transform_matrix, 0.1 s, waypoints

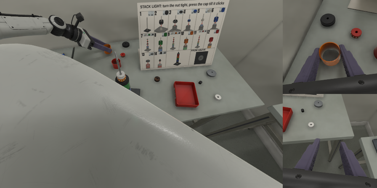R 450 -292 167, 60 38 -70, 53 -85 0, 50. L 481 548 34, 66 -25 -71, -36 -93 0, 48. Base. Head 35 60. Camera 125 38 473, 41 29 -87, 57 -82 0
right matrix: 0.597 0.529 0.603 0.450 0.370 -0.849 0.378 -0.292 0.712 -0.003 -0.702 0.167; gripper: 0.050
left matrix: 0.662 -0.359 0.658 0.481 -0.254 -0.933 -0.254 0.548 0.706 0.001 -0.709 0.034; gripper: 0.048
base: 0.000 0.000 0.000
head: 0.612 1.049

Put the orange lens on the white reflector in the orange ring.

right matrix: 0.597 0.529 0.604 0.450 0.370 -0.849 0.378 -0.292 0.712 -0.003 -0.702 0.167
left matrix: 0.664 -0.349 0.661 0.481 -0.246 -0.937 -0.247 0.548 0.706 0.001 -0.708 0.070; gripper: 0.046
base: 0.000 0.000 0.001
head: 0.603 1.046
